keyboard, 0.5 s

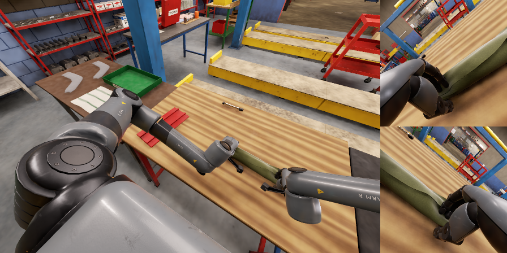R 370 600 201, 9 99 13, 58 -16 80, 28, tips 17 24 124, 26 69 124, 6 69 125, -15 69 121. L 191 598 343, 10 99 14, -59 17 -79, 28, tips 17 -25 123, 26 -69 125, 6 -69 124, -13 -40 67. Base. Camera 622, 0 76 65, 100 0 0

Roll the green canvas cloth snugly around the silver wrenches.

R> x1 index 0 -1 1 L> d1 f1 index 0 0 -1
